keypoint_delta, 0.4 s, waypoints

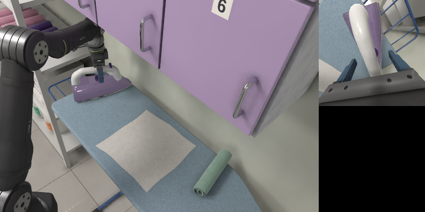R -219 780 949, 0 100 0, -32 0 95, 95. Camera 1770, 5 72 70, 100 -6 0

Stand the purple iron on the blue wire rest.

R500500500487499537512499462
